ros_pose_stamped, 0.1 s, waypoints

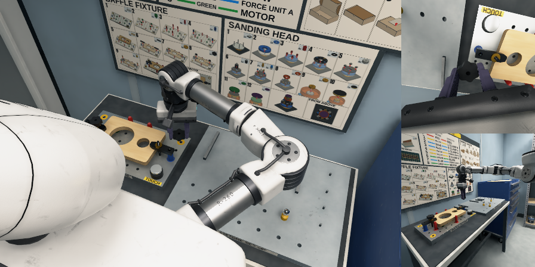R 691 122 143, 0 0 -100, -40 91 0, 37. Base. Camera 97 -208 887, 62 27 -74, 39 -92 0
pose: {position: {x: 0.6913, y: 0.1218, z: 0.1426}, orientation: {x: -0.206, y: 0.979, z: -0.002, w: 0.000}}
gripper: {position: 0.0374}
base: {forward: 0.0000, left: 0.0000, turn_left: 0.000}

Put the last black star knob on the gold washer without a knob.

pose: {position: {x: 0.6773, y: 0.1737, z: 0.1365}, orientation: {x: -0.237, y: 0.972, z: -0.002, w: 0.001}}
gripper: {position: 0.0254}
